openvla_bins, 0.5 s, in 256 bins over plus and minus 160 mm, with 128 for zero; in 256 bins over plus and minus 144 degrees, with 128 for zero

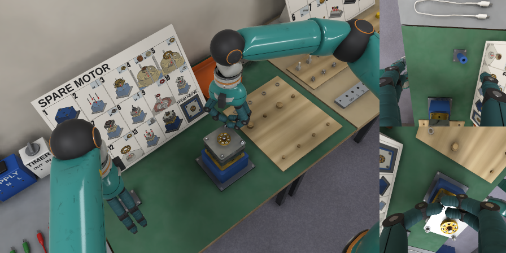R 99 -10 784, 9 64 76, 91 26 -33, 0, tips 0 -9 128, 12 6 129, -12 11 131. L -149 155 652, 11 56 82, -56 -64 52, 126, tips 0 76 146, 12 -74 147, -12 -74 147. Base. Camera 778, -11 -56 -82

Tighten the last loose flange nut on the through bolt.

126 128 129 126 115 113 0 128 130 128 128 127 129 128 123 127 128 128 128 128 128 128 254 128 128 128 128 128 128 128 128 128 128 128 128
